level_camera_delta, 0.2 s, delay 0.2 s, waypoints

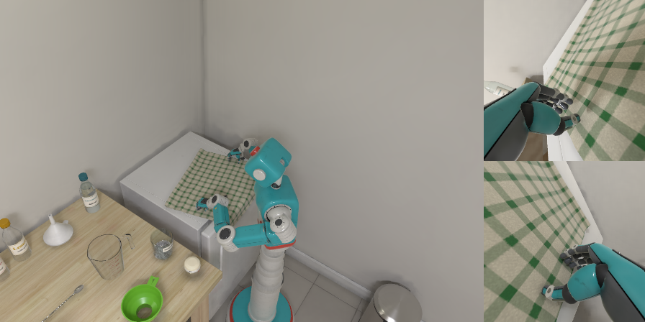R 27 1311 1496, -2 100 1, -94 -2 35, 42, tips 10 5 82, 14 57 83, 2 57 83, -8 57 81, -18 59 72. L -109 1294 1133, -13 98 13, 82 18 -55, 14, tips 10 -19 82, 14 -43 84, 3 -43 83, -9 -44 81, -19 -45 72. Camera 1322, 4 66 75, 100 -5 0

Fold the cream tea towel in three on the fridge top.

R499501500500498500499t502500499i500500500m500501500r500500500 L509501498492488484527t500513500i500487499m500486500r501487499l500486500
